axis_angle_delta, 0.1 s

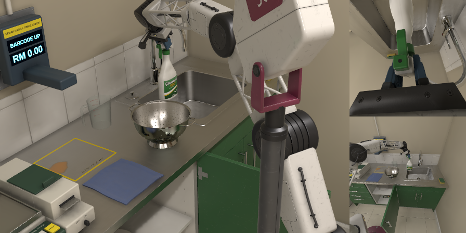R 1074 243 1210, 35 -36 -87, 71 70 0, 24. Camera -933 534 1909, 88 -14 -46, -18 -98 -4

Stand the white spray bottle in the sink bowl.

position: 0.1 -5.6 0.3; rotation: -0.08 0.96 -0.28 0.1; gripper: 0.0
